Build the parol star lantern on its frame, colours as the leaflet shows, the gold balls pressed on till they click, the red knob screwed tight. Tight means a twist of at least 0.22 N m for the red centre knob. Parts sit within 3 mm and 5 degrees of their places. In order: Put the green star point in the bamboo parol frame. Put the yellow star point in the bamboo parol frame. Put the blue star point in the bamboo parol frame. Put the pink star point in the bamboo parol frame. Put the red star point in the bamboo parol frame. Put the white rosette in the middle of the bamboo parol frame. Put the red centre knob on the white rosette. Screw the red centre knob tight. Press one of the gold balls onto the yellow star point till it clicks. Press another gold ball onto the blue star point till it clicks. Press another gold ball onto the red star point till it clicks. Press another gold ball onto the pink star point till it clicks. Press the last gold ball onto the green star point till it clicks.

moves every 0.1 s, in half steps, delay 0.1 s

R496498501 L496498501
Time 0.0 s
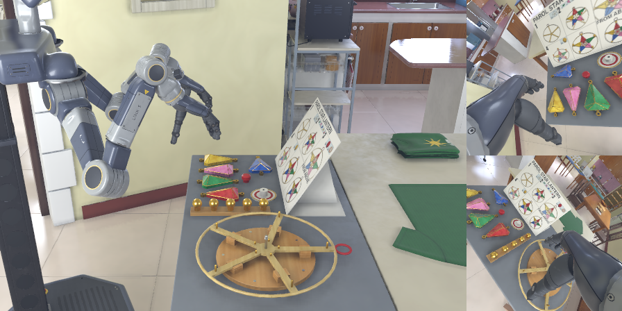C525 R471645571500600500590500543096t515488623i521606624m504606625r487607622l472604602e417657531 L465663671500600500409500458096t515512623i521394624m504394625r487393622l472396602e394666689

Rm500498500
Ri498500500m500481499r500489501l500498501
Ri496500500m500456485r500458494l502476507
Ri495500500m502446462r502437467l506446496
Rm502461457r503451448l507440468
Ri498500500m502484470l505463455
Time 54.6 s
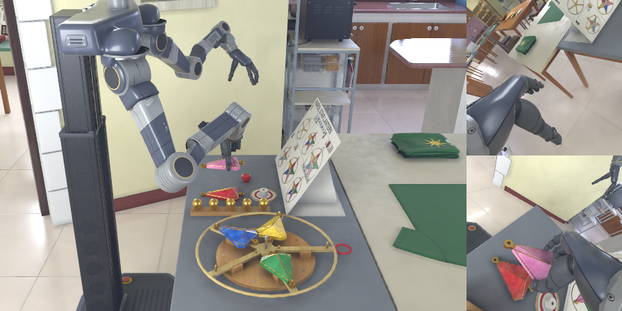C525 R494694630500600501481499598045t515505624i515585625m506545563r490542556l478542551e461660545 L510670790499600499410500543096t515512623i521394624m504394625r487393622l472396602e454642741

R511502378499484503500e463480448
R511500378499484503500e468476450
R511500378498484501500e470476456
R510502379498484501500e474476459
R509502377498484501500e479472461
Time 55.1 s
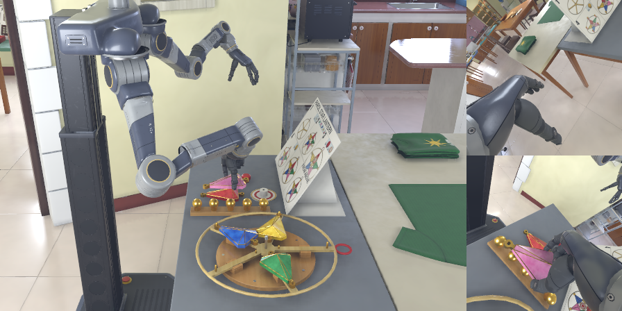C525 R497694597500600500466500594045t515505624i515585625m506545563r490542556l478542551e449655531 L510670789499600499410500543096t515512623i521394624m504394625r487393622l472396602e454641741

R511500376500484500500e485470465
R511500378500486500500e490468468
R511502378498486501500
R511502378498484501500
R512500380498484501500
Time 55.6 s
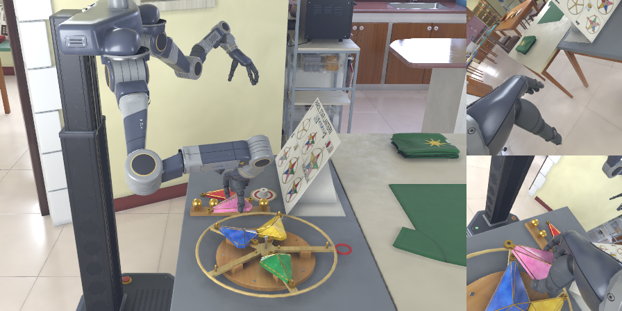C525 R500695564500600500453500588045t515505624i515585625m506545563r490542556l478542551e444648521 L510670789499600499410500543096t515512623i521394624m504394625r487393622l472396602e454642741

R513500382500486500500e518444468
R513500382500486500500e525436469
R512508384498486501500e528452483
R508520397498486501500e533472496
R505534430e527490505
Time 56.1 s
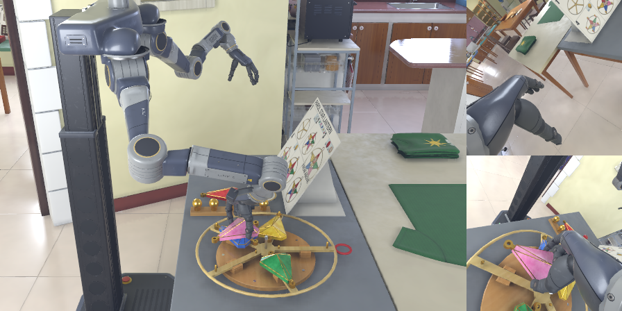C525 R504696532499600501442499581045t515505624i515585625m506545563r490542556l478542551e448635515 L510670789499600499410500543096t515512623i521394624m504394625r487393622l472396602e454641741

R502542467497496499500
R500536489
R497522499
R498510501
R498504501
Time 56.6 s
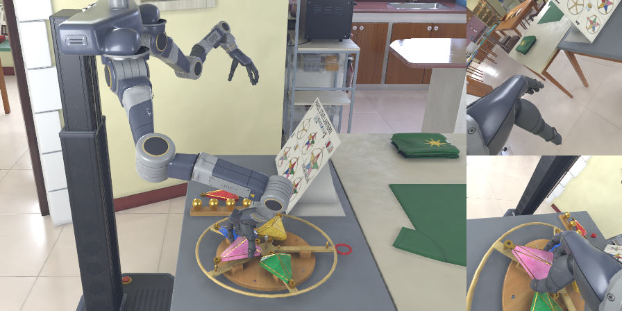C525 R504705525500600500439500580045t515505624i515585625m506545563r490542556l478542551e452635516 L510670789499600499410500543096t515512623i521394624m504394625r487393622l472396602e454641741

hold
hold
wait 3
R496500501
hold
hold
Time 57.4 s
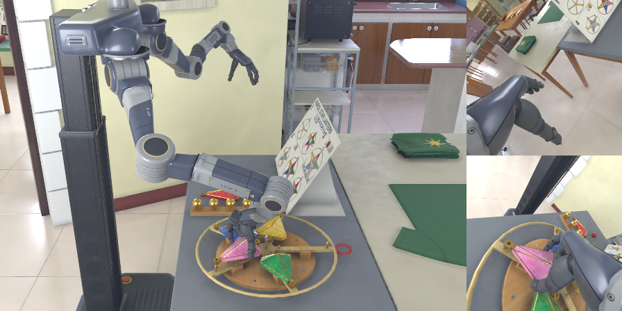C525 R504705526500600500439500580045t515505624i515585625m506545563r490542556l478542551e452636516 L510670789499600499410500543096t515512623i521394624m504394625r487393622l472396602e454641741

hold
R497500499503500501500
R496502500
R497508499501502502500
R497512499
R498512501500500500500
